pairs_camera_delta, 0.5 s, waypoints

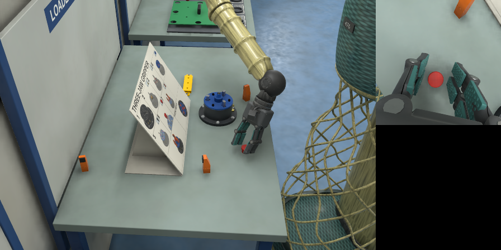R 194 67 1343, -34 88 34, -64 -48 60, 46. Base. Camera 944, 0 -77 -63

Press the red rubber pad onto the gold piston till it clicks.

position x=+1 y=+8 z=+7 rotation rx=+0.5 ry=-0.1 rz=+0.0 grip=-40 | base forward=+0 left=+0 turn_left=+0.0
